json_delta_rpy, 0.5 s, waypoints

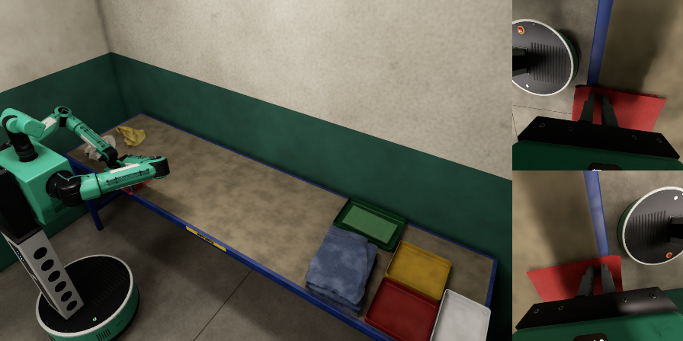R 476 -63 16, 0 0 -100, -100 0 0, 14. L 475 71 18, -1 0 -100, 100 0 -1, 14. Base. Camera -437 -1599 1470, 64 44 -63, 56 -83 0

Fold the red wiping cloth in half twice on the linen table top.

{"right": {"position": {"x": -4.5, "y": -1.6, "z": 21.8}, "rotation": {"roll": 0.0, "pitch": -2.6, "yaw": 0.0}, "grip": 0.20}, "left": {"position": {"x": -3.8, "y": 1.7, "z": 20.3}, "rotation": {"roll": 0.0, "pitch": -3.1, "yaw": 0.0}, "grip": 0.20}}
